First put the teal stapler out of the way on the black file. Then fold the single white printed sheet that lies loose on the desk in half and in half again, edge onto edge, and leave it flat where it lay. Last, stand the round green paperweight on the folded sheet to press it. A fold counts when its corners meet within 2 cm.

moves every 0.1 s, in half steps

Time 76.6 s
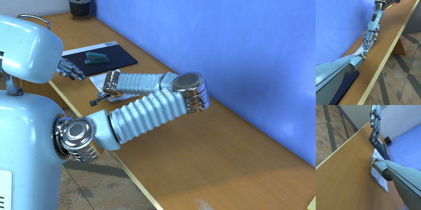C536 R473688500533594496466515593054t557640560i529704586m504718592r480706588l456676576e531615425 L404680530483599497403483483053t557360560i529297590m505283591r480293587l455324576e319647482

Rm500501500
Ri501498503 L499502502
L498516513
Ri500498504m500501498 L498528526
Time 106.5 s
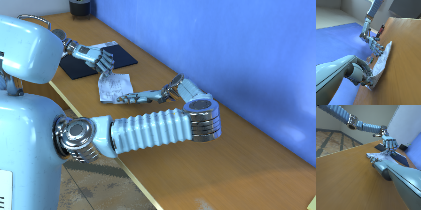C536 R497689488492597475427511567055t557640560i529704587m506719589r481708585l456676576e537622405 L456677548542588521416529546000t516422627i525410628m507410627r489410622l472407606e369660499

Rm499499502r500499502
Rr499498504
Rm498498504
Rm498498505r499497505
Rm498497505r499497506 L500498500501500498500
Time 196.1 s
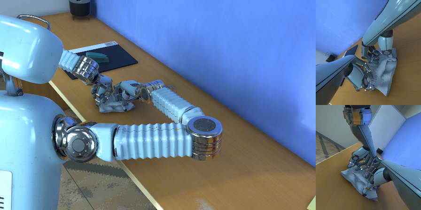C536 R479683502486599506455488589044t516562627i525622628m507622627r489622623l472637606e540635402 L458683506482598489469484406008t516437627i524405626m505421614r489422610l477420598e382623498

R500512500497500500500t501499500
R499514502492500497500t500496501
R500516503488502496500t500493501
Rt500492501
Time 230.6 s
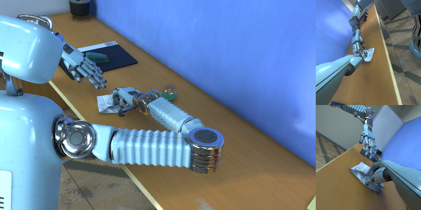C536 R478685493487599511457485589024t519594621i525634627m507635627r489631622l470660599e539636391 L428673525487597523410479539054t558360561i529296587m505283592r480295589l456326579e341636495

L479540502493498502500
L483544500495498504500
L491540498e491510496
L497534498
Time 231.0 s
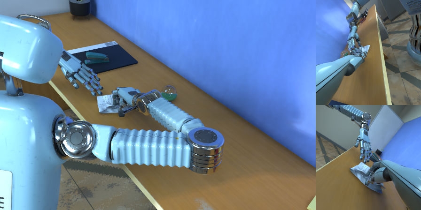C536 R478685493487599511457485589024t519594621i525634627m507635626r489631622l470660599e539636391 L424683525485597518410479538054t557360561i529296587m505282592r480294588l455325576e338639494

L498528499
L500528500498500499500
L501522498
Lm502500500
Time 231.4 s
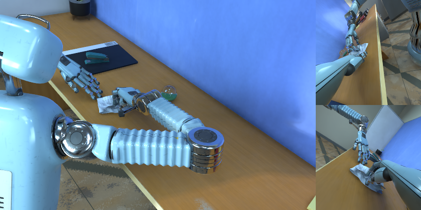C536 R478685493488599511457485589024t519593621i525634627m507635626r489631622l470660599e539636391 L424687525487598517409481538054t557360561i529296587m503282591r480294588l455325576e337642494

R502518497 L504496498
Rt499497502 L506472499
L519458504m503500501
L534460511m502500500
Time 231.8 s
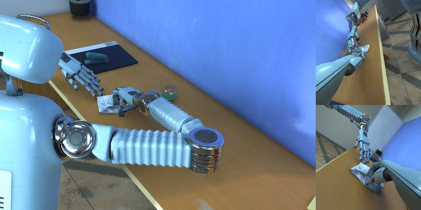C536 R478685493488599511457485589025t519593621i525634627m507635627r489631622l470660599e539636391 L425684525486598517410480538054t557360561i529296587m505282592r480294588l455325576e339640495

L539482511m499500500
R504520498 L531510505m499500500
R504520498 L516528502
L507532498e500508500
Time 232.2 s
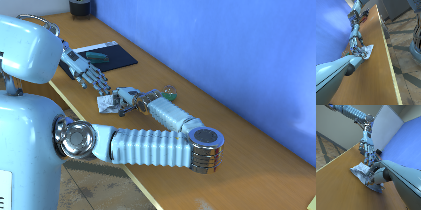C536 R479685493487599510457485589025t519593621i525634627m507635627r489631622l470660599e539636391 L432683526485597517410479538054t557360561i529296587m505282592r480294588l455325576e346640497

L501528498
R501520498 L501526498
R504520498 L504524498
Lm503501501
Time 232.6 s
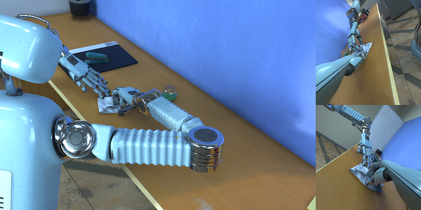C536 R478685493488599510457486589025t518593621i525634627m507634627r489631622l470660599e539635392 L432687526487598517409481537055t557360561i529296586m502281589r480294588l455325576e344642496

Rt500497501 Lm504502502
R501520498 Li500500501m504502503
L501508498
R502520497 L502508497m505502504
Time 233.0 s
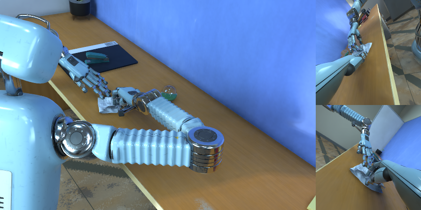C536 R478685493488599510457485589024t519593621i525634627m507634627r489631622l470660599e539635392 L432687526488598517409483538055t557360561i529295586m503281589r480294588l455325576e344643496

Lm505502505
Li501501502m505503505
Rl501495504
Rl496503496 Lm505503504
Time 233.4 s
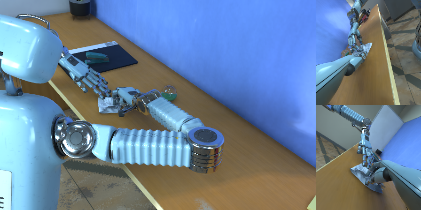C536 R478685493488599511457485589024t519593621i525634627m507634626r489631622l470658601e539636392 L433687526488598517409483537054t557360561i530295587m504282590r480294588l455325576e344643496

Rl495503497 Li500501501
Rl497501498 L498508499m505502505
hold
Rl500497502 Lm505503505
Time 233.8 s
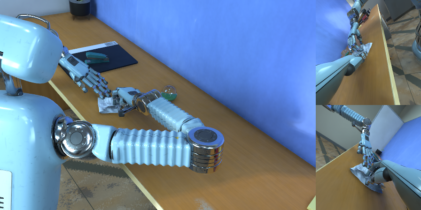C536 R478685493488599511457485589024t519593621i525634627m507634626r489631622l467659598e539636391 L433687526488598517409483537054t557360561i530296587m504281591r480294588l455325576e344643496

Rl501496503
Rl501496503 Li499501501
R504518498l501496502 L500510497
Rt499497501l501497501
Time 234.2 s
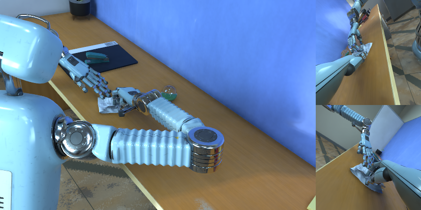C536 R478685493488599511457485589024t519593621i525634627m507634626r489631622l468654602e539635392 L433687526488598517409483537054t557360561i529296587m504282591r480294588l455325576e344643496

Rl501497501 Lm505503505
Rl501496502 Li499501502
Rl501495502
Rl501495502 L501496498
R502518497l501496502 L502472501
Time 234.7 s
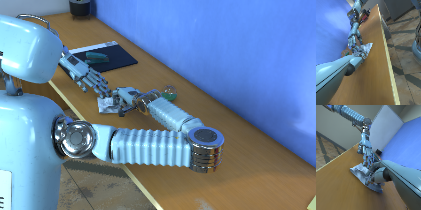C536 R478685493488599511457485589024t519593621i525634627m507634626r489631622l469647605e539636392 L433686526487598517409482537053t557360561i529297588m506283593r480294588l455325576e344643496

Rl501495501 L514458505i499500501
Rl501496501 L533460509i500499499
Rl501496501 L540482507m498499498
Rl501496501 L528512499i501500499m496498496
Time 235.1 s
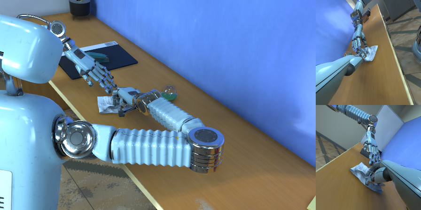C536 R478685493488599511457485589024t519593621i525634627m507634626r489631622l470642606e539636392 L438679527485597517410480538053t557360561i528296587m509285595r480294588l455325576e351639499

Rl501496501 L514530495
Rl500496500 L506534495e497510500
Rl500496500 L504532495m499499499
Rt500497501l500496500 L500532497
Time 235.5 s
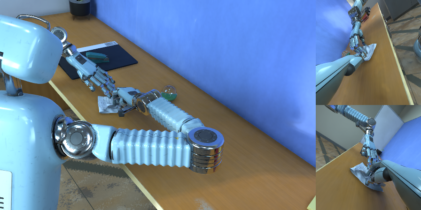C536 R478685493488599511457485589024t519593621i525634627m507634626r489631622l471636607e539636392 L440685526487598517409481538055t557360561i529296587m503281588r480294588l455325576e351641499

Rl501496500 L498528499
Rl501496500 L500520500m502502505
Rl501496500 L503502500m502503507
Rt500497502l501496500 L502476501i500500501m503504508
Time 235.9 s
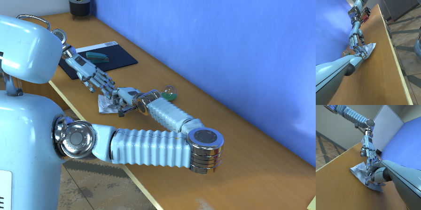C536 R478685493488599511457485589024t519593620i525634627m507634626r489631622l472631607e539636391 L440686526488598517409482538055t557360561i529296586m503281590r480294588l455325576e350643498

Rl501496500 L514460505m503503505
L529458511m502502502
Rt499497501 L531480508m499499498
L522512501
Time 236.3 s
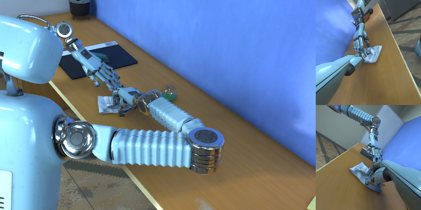C536 R479685493488599510457485589024t519593621i525634627m507634627r489631622l473628607e539636391 L445680527485597517410480539054t557360561i529296587m505283593r480294588l455325576e357638500

R502518497 L509530494m499499498
R502518497t498497501 L502534494
L499532494e496508499
R504518498 L501532498500502503500
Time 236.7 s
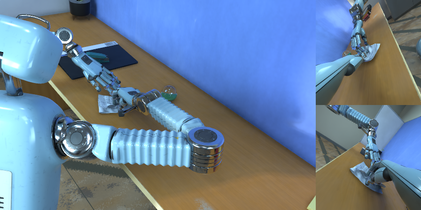C536 R478685493488599510457485589024t518593621i525634627m507634626r489631622l473628607e539636392 L446685526487598517409482538055t557360561i529296587m503280588r480294588l455325576e356641500

L501528498m502502504
Rt499497501 Lm502503506
Rt500497501 Lm502504508
R502518497 L501510498m503505509
R504518498t500497502 Li501501501m503505509
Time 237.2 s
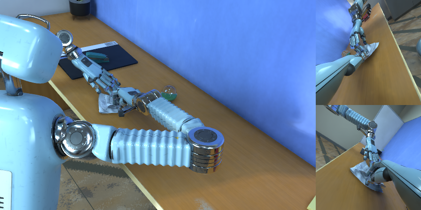C536 R478685493488599511457485589024t519593620i525634627m507634626r489631622l473628607e539636392 L446687526488598517409482538055t557360561i529296587m503280587r480294588l455325576e356643500

Lm503506510
R502518497
Li501500500m504506510
Rt499497501 L499506502
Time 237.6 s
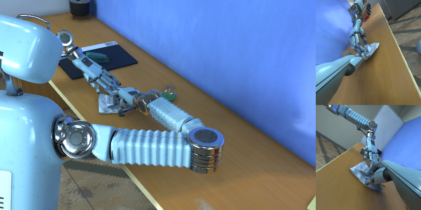C536 R479685493488599510457485589024t519593621i525634627m507634627r489631622l473628607e539636391 L446687526488598517409482538054t557360561i529296587m503281589r480294588l455325576e356643500

L499486502m504506510
L500462503m504506510
Rt499497501 L509448504
L522450504m500499499
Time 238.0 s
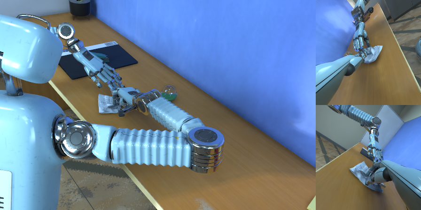C536 R478685493488599510457485589024t519593621i525634627m507634626r489631622l473628607e539636392 L447679527485597518410480538051t557360561i529297589m507287599r480294588l455325576e358638500

L530476503m498496494
L532508501i501498498m497496493
L523528502i500498498
L510536503i500499498
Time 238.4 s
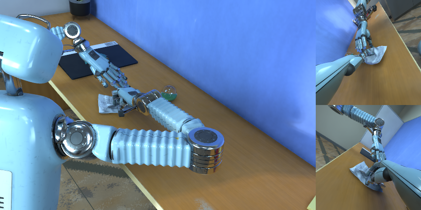C536 R478685493487599511457485589024t519594621i525634627m507634626r489630623l473628607e539636391 L453681527485597517410479538054t557360561i528295587m504282592r480294588l455325576e364638501

L503536502i502498496e497512500
L500534500i502500499
L500530500i502499498
L499528502i501501500m502502504
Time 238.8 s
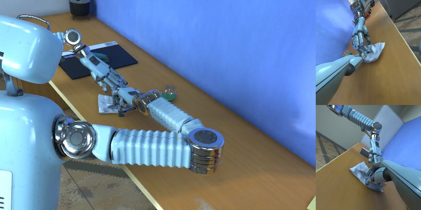C536 R478685493488599511457485589024t519594621i525634627m507634626r489631622l473628607e539636391 L453686527486598517410481538056t557360561i529294585m503280587r480294588l455325576e364641501

L497522500i501501501m502503506
Lm502504507
Li501502503m503504508
Li501502504m503504508
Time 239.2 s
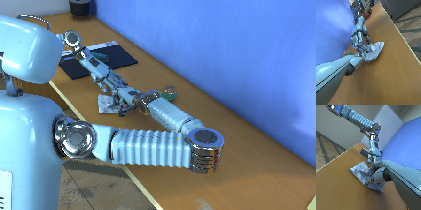C536 R478685493488599511457485589024t519594621i525634627m507634626r489631622l473628607e539636391 L453687527488598517409482538055t557360561i529295584m504280589r480294588l455325576e363642501

Li502502504m503504508
R504516498 Li502502505m503505508
R501502498496500499500 Li502503505
R501486498e499494502 L497510500
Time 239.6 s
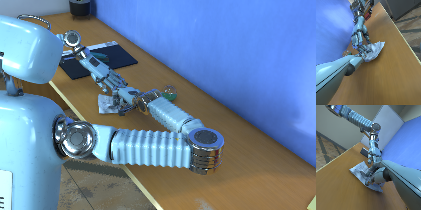C536 R479685493488599510457486589025t518592621i525634627m507634627r489631622l473628607e539636391 L453687527488598516409482538055t557360561i530295586m505281590r480294588l455325576e363643501

R498472499500500500500e499492494 Lm502505507
R499466494503500500500e498502489 Lm502505507
R507468478 Li500502503
R513470462 Lm501505508
